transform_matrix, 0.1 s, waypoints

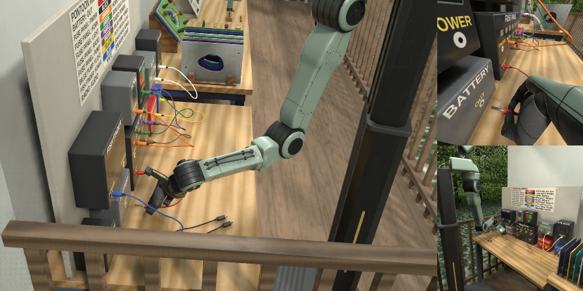R 528 298 35, 45 25 -85, 21 -96 -18, 1, tips 23 40 128, 25 67 130, 8 54 77, -14 52 68. Base. Camera 80 1264 964, 20 -82 -54, -96 -28 6
matrix: 0.867 0.211 0.452 0.528 0.101 -0.962 0.255 0.298 0.488 -0.175 -0.855 0.035; gripper: 0.001; thumb: 0.023 0.040 0.128; index: 0.025 0.067 0.130; middle: 0.008 0.054 0.077; ring: -0.014 0.052 0.068
base: 0.000 0.000 0.000

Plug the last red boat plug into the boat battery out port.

matrix: 0.886 0.174 0.430 0.540 0.076 -0.969 0.235 0.301 0.458 -0.175 -0.872 0.034; gripper: 0.000; thumb: 0.023 0.044 0.127; index: 0.025 0.063 0.128; middle: 0.008 0.054 0.076; ring: -0.014 0.051 0.068
